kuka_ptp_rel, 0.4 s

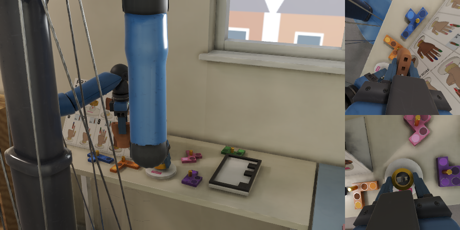R joints -37 -18 104 -13 -63 31, 364 -56 46, 43 8 -90, 17 -99 -1, 56. L joints -21 -9 119 0 -109 143, 352 112 147, 0 0 -100, 84 54 0, 31. Torso joints 800. Base. Camera -655 -769 741, 78 50 -37, 54 -84 0

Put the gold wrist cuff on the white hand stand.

R: PTP_REL {A1 0.05, A2 0.32, A3 -1.88, A4 -0.17, A5 1.54, A6 0.35}
R: GRIP(46.3)
L: GRIP(0.2)
